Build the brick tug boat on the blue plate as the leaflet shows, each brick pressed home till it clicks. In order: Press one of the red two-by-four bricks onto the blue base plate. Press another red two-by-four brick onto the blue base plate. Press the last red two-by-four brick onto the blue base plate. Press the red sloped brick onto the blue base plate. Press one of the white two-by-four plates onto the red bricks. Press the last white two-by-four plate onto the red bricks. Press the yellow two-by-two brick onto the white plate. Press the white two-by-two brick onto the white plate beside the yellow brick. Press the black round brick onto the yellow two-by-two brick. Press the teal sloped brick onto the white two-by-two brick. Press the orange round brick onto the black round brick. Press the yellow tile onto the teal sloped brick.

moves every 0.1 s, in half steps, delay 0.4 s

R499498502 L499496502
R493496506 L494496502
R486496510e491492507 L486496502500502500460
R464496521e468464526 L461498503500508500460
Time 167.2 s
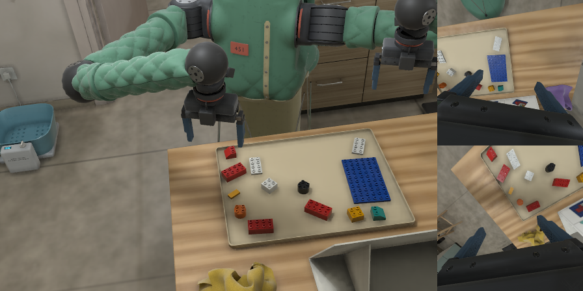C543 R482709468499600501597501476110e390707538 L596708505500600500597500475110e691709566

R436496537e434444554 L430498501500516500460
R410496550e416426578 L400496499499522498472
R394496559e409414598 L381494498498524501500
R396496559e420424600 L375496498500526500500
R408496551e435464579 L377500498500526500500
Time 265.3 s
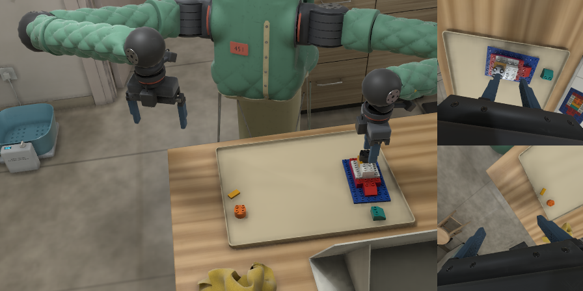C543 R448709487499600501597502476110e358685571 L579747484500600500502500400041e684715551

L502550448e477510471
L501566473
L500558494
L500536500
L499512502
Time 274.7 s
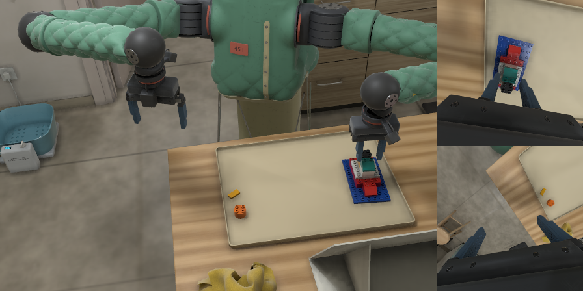C543 R448709487499600501597502476110e358685571 L579747489500600500400500498041e684717552

L377496468e404474403
L374496467500502500500
L377498468498502501500
L375498469498502501500e389484417
L377496468e387488424
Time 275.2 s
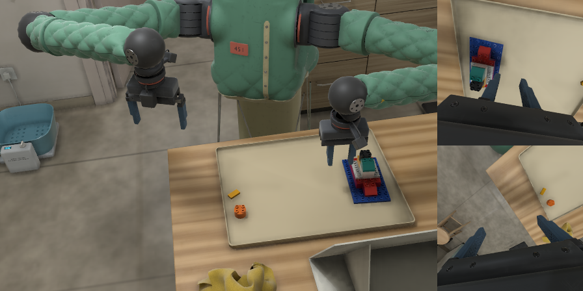C543 R448709487499600502597502476110e358685571 L556747483500600500400500499041e672712536

L375494469498502501500e382490429
L373498470e378492435
L379504470498502501500e384500443
L395520474e398508454
L424544480499502502500e422522466
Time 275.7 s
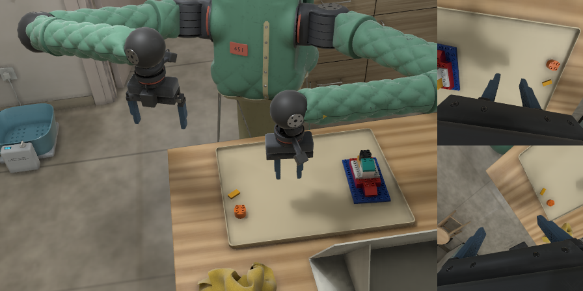C543 R448709487499600501597502476110e358685571 L522747473500600500400500501041e644706514

L455568488e452536476
L484568494
L500544500
L503524503500500500500
hold
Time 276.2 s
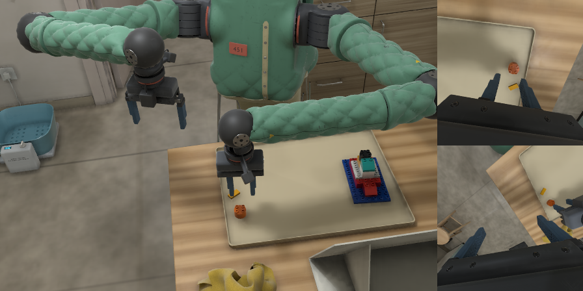C543 R448709487499600501597501476110e358684571 L494756465500600500400500503041e615708500

L501500502
hold
hold
hold
hold
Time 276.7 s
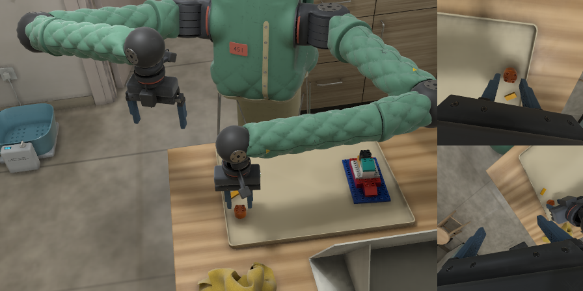C543 R448709487499600501597501476110e358684571 L494763465500600500400500503041e615711499

hold
L502498501
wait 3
L501500502
L501508502
L501518502
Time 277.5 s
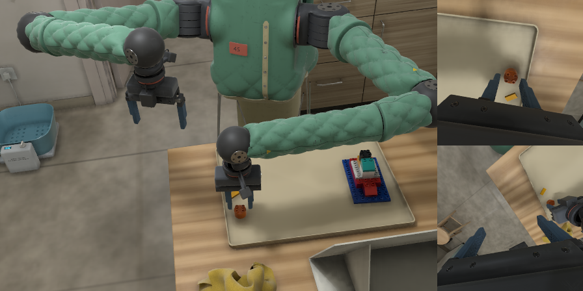C543 R448709487499600501597501476110e358684571 L494763465500600500400500503041e615711499

L500524500
L500520500
L501510502
hold
L501498502
L501498502500502500487
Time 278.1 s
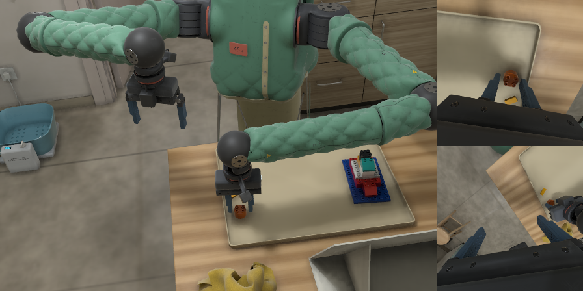C543 R448709487499600501597501476110e358684571 L494768465500600500400500503041e615714499

hold
hold
hold
hold
hold
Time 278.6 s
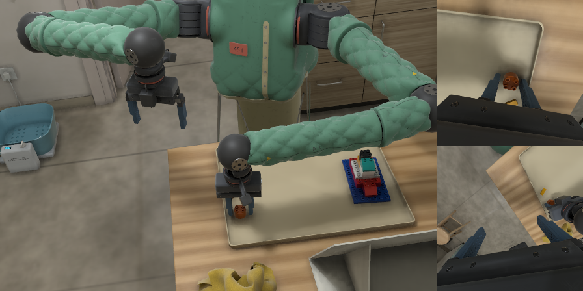C543 R448709487499600501597501476110e358684571 L494769465500600500400500503041e615715499

L501488502
L505474503
L517450510e505480505
L536428517e527472513
L566414527498498501500e553470525
L591416536e574478535
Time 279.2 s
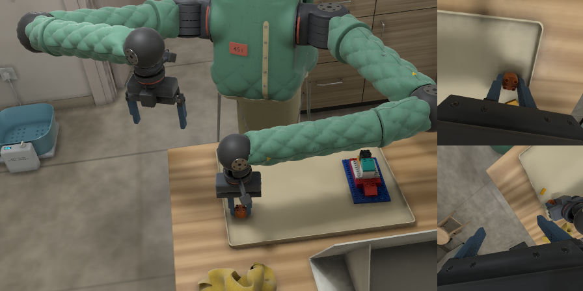C543 R448709487499600501597501476110e358684571 L494769465500600500400500503031e615714499

L607434540500498500500e587486544
L611458541502498499500e588496548
L614478543502498499500
L608492542502498499500
L608498544
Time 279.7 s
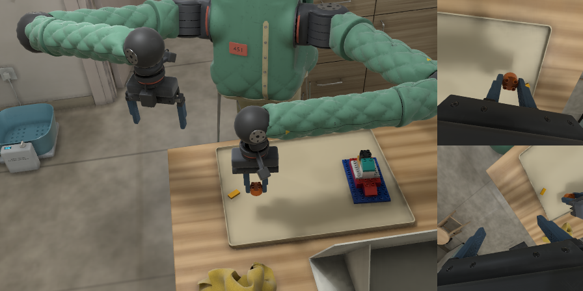C543 R448709487499600501597501476110e358684571 L508751470500600499400500503031e629706506

L610500544502498499500e587520567
L613498545e588516575
L611496546499498498500
L608496544499496498500
L607498540
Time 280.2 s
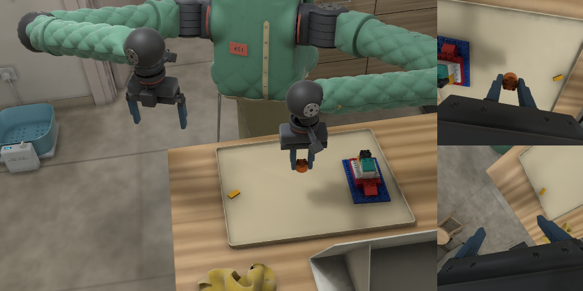C543 R448709487499600501597502476110e358685571 L538745481499600499400499501031e655708522

L591498535
L575498529
L545500519
L522506510
L505512505
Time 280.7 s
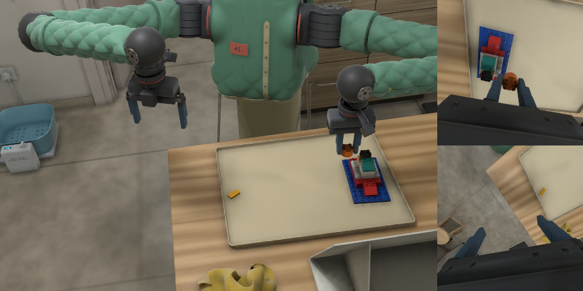C543 R448709487499600501597502476110e358685571 L571745494499600499400499498031e683716550

L501516502
L499510502
hold
L499496502500498500500
L499496502
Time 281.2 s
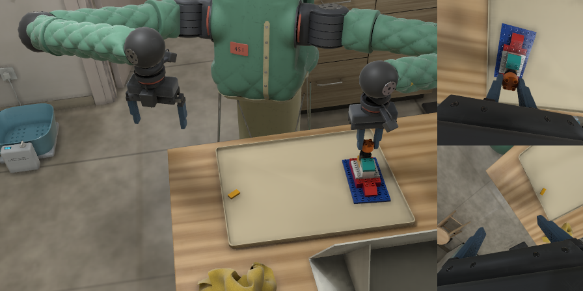C543 R448709487499600501597501476110e358685571 L580748497500600500400500498031e687719557

hold
hold
hold
hold
L495496504
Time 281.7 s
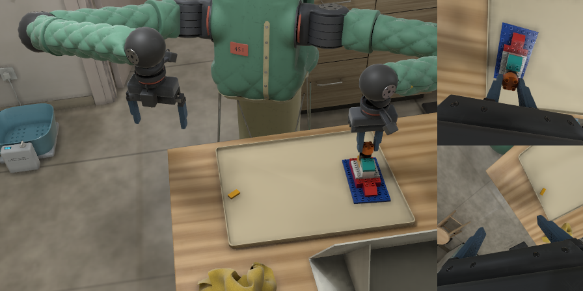C543 R448709487499600501597502476110e358685571 L580749497500600500400500498031e688719557

Le493490491
hold
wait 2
L499502502500502500490
L498506501500502500490
L500506500500502500490
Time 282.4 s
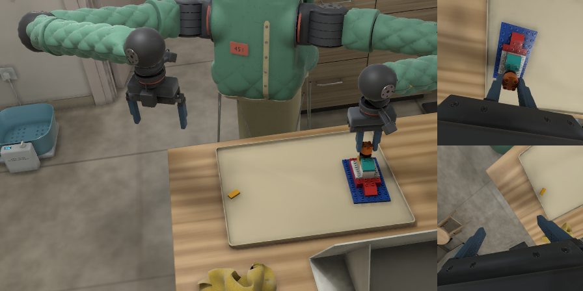C543 R448709487499600501597502476110e358685571 L579749497500600500400500498031e687718557

L500504500
L499502502
hold
L499498502
hold
hold
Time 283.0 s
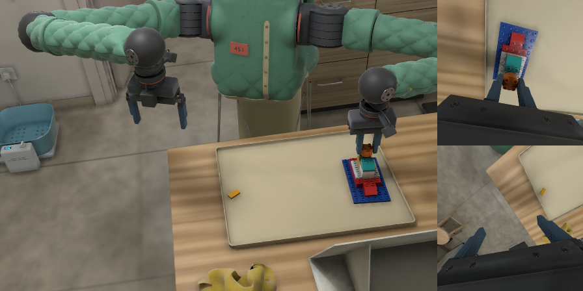C543 R448709487499600501597502476110e358685571 L580751497500600500400500499030e688718557

L499498504
L498500507
L498502507
L498500507
L498506507
L499510504
L499514504
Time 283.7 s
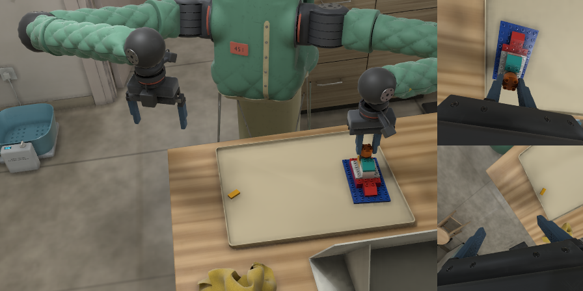C543 R448709487499600501597502476110e358685571 L579751497500600500400500499030e688718557

L499516504
hold
hold
L499508502
L501502502
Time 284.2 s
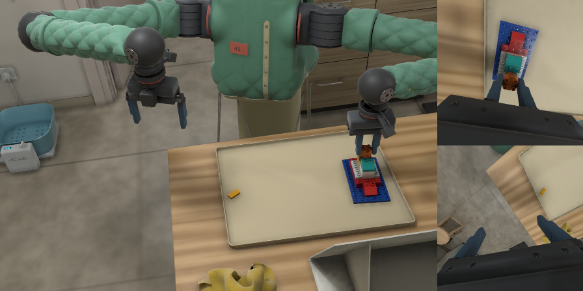C543 R448709487499600501597501476110e358685571 L579752497500600499400500499030e688719557

L501500504
hold
hold
L499496502
L499496502500500500500
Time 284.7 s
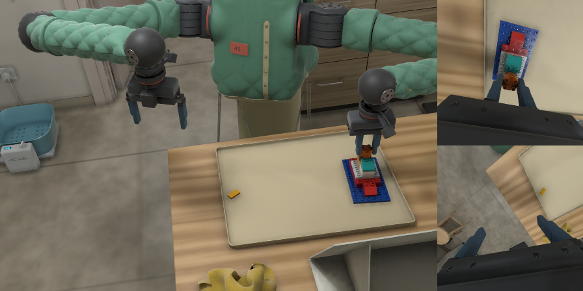C543 R448709487499600502597502476110e359685571 L579752497499600500400499499030e688719557

hold
hold
L499496502500500500514
L499496502500500500511
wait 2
L499494502
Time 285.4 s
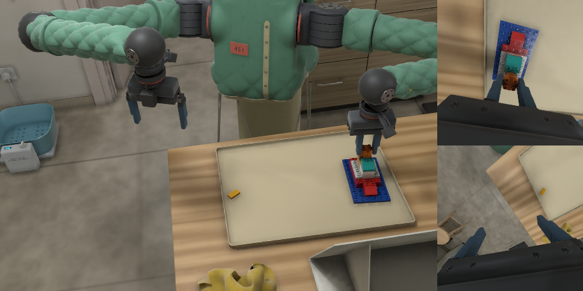C543 R448709487499600501597502476110e358685571 L580752497499600500400499499030e688719557

L499486504
L499474504
L497456503499500498500
L490450501
L477464498500496500500
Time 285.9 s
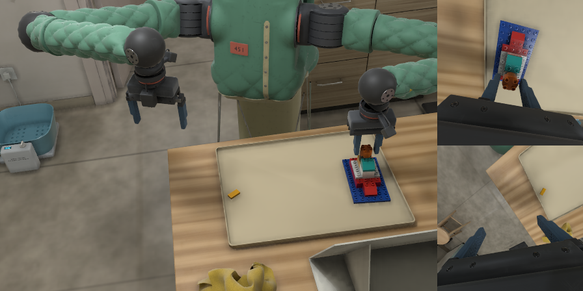C543 R448709487499600501597502476110e358685571 L580752497499600500400499499041e688719557

L455484496500490500497
L424494490500484500507
L400498485500480500500e432472415
L387498482500478500500e420470408
L385496483498476501500e415472412
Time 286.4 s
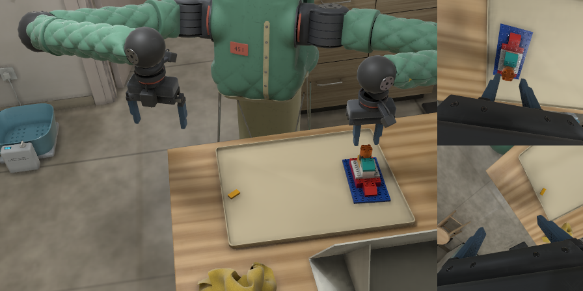C543 R448709487499600501597502476110e358685571 L577743497500600500400500498041e686716554

L381498484498474501500e404474411
L383498483500476500500e404476417
L381498482500476500500e396478419
L381496482498474501500e394480426
L382496481499474502500e390480434
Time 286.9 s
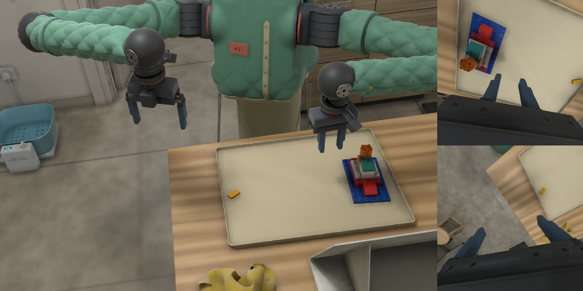C543 R448709487499600502597502476110e358685571 L548743492500600500403500476038e663707529

L383498483499476502500
L383502483498476501500
L387516484500476500500e390498448
L407542487500480500500e409510459
L431564491498486501500e432528467
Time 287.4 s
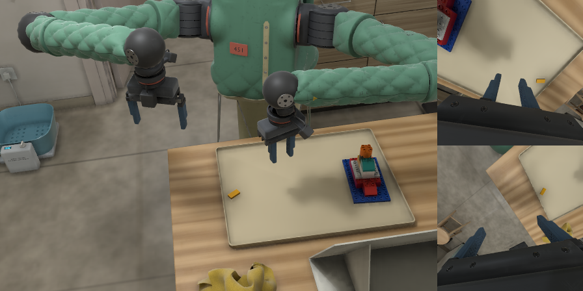C543 R448709487499600502597502476110e359685571 L519743487500600500410500456038e641701513

L461578494499492502500e458540477
L485572500499496502500
L499548502
L501524504
L501506502500500500500
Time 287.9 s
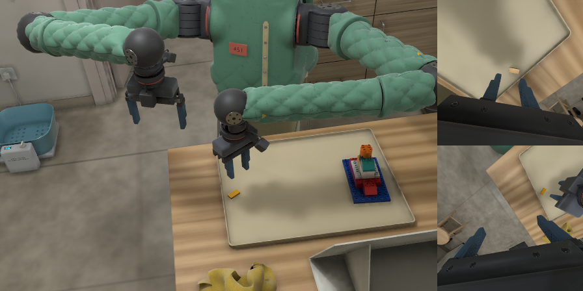C543 R448709487499600501597501476110e359685571 L492752482501600500420501440038e616701502

hold
hold
hold
L502496501
hold
